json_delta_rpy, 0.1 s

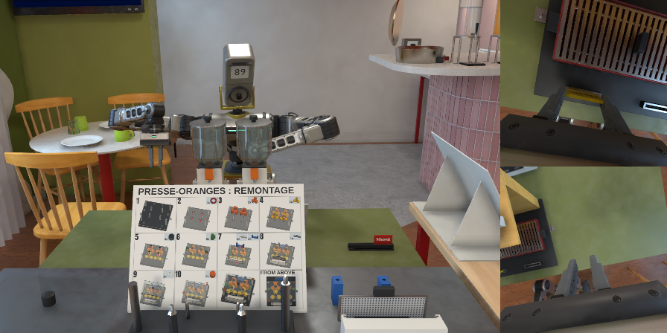R 378 -300 221, 30 0 -96, 0 -100 0, 22. L 371 84 52, 27 -1 -96, -1 -100 0, 59. Base. Camera 2046 117 762, -95 -3 -31, -3 100 -2

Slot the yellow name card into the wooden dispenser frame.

{"left": {"position": {"x": -0.1, "y": 0.1, "z": -1.4}, "grip": 0.45}}
